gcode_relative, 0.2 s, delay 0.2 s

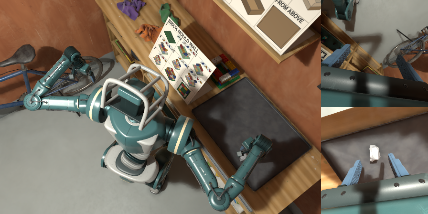R 123 -550 86, 1 1 -100, 57 82 1, 64. L 200 424 118, 0 0 -100, 0 100 0, 110. Base. Camera -330 -266 1320, 39 16 -91, 38 -92 0

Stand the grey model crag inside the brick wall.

T1 G91 G1 X0.4 Y-1.0 Z-7.3 A0.0 B0.0 C-4.0 S63.6
